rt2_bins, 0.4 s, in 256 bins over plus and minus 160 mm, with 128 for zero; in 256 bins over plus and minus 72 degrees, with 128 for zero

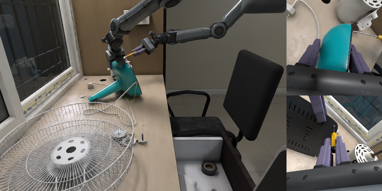R 657 178 206, 53 78 -33, 75 -25 61, 12. L 692 327 166, 43 -49 -76, -48 -84 27, 60. Base. Camera -49 1216 461, 49 -78 -40, -85 -52 -3

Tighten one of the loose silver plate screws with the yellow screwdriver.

0 124 121 130 112 107 139 255 128 128 128 128 128 128 190 128 128 128
